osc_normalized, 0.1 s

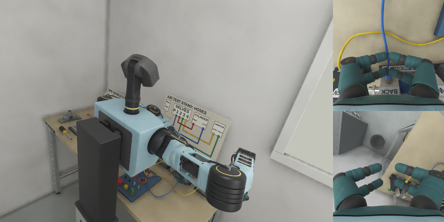R 268 -450 221, 0 0 -100, -50 87 0, 22, tips 19 -19 109, 19 19 109, -19 19 109, -19 -19 109. L 344 -153 47, 6 0 -100, 4 100 0, 0, tips 19 7 110, 19 -8 109, -19 -6 109, -19 7 109. Base. Camera -439 -581 856, 72 57 -39, 66 -73 15

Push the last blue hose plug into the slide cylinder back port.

[0.000, 0.000, 0.000, 0.000, 0.000, 0.000, 0.60, 0.000, 0.000, 0.000, 0.000, 0.000, 0.000, 0.000, 0.000, 0.000, 0.000, 0.000, 0.000, 0.002, 0.001, -0.006, 0.000, 0.000, 0.000, 1.00, 0.000, 0.000, 0.000, 0.000, 0.000, 0.000, 0.000, 0.000, 0.000, 0.000, 0.000, 0.000, 0.000, 0.000, 0.000]
